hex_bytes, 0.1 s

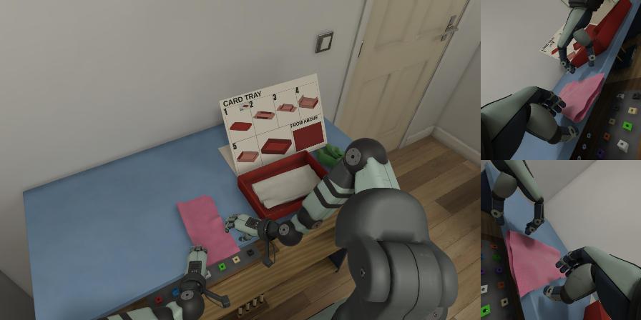R -16 866 538, -38 90 23, -80 -44 41, 37, tips 12 15 104, 18 64 105, 3 64 105, -11 64 102. L -108 882 450, -1 89 45, 2 45 -89, 38, tips 12 -14 104, 18 -65 105, 3 -65 105, -11 -65 102. Base. Camera 911, 0 71 71, 100 0 0

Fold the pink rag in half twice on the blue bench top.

83678A80F7EF7E685384980080080080080080080080080080080080080281181A800800800870800800800800800800800800800800800800800800800
